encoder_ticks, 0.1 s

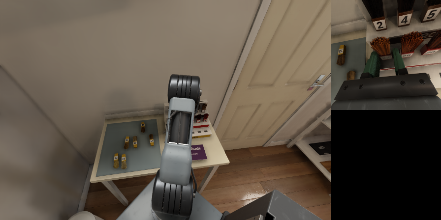R joints 57 42 135 -17 -57 1, 344 -346 99, 66 -56 -50, -64 -76 0, 32. Torso joints 592. Base. Head -48 44. Camera -5 106 783, 48 -53 -70, -74 -67 0
2692,2521,3587,1853,1398,2063,32,592,0,0,2048,1503,2552

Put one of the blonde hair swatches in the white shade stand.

2692,2520,3588,1853,1398,2063,38,592,0,0,2048,1503,2552
